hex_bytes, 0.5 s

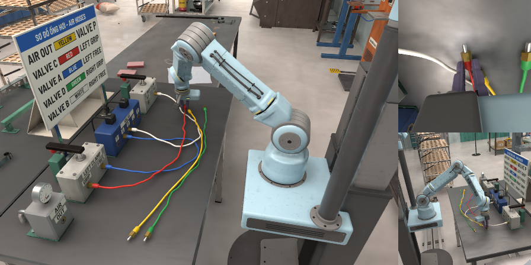R -74 674 1177, 1 96 26, 100 0 -4, 12. Base. Camera 692, 0 58 82, 100 0 0

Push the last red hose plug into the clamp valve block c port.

7C378B4C98B0809571FFF800800800
